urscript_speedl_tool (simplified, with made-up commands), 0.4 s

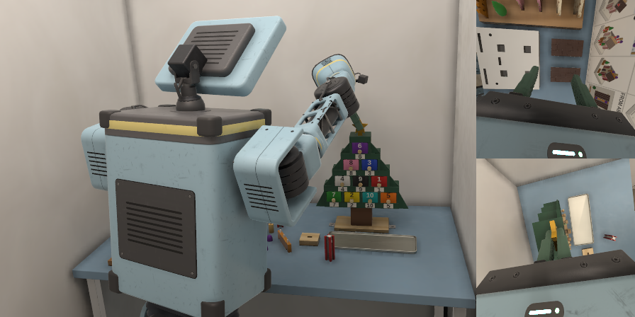R 361 405 1629, 43 90 -12, -26 0 -97, 8. L -143 573 1633, -28 95 13, 44 1 90, 62. Base. Camera 765, -2 28 96, 100 8 0

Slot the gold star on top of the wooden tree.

right: speedl(in_tool([-0.004, -0.006, -0.002, 0.00, 0.00, 0.00]), a=5)
right: rq_move(244)
left: speedl(in_tool([0.000, 0.000, 0.000, 0.00, 0.00, 0.00]), a=5)
left: rq_move(111)
set_base([0.000, 0.000, 0.000])
